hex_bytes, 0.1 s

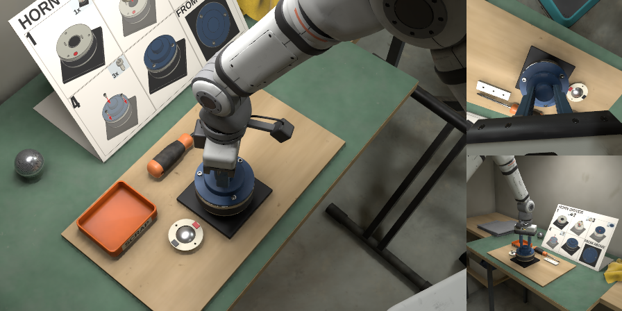R -8 913 551, 0 100 0, -16 0 -99, 32. Camera 1014, 1 84 54, 100 -1 0

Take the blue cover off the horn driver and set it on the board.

7FA7FB7E1800800800FFF
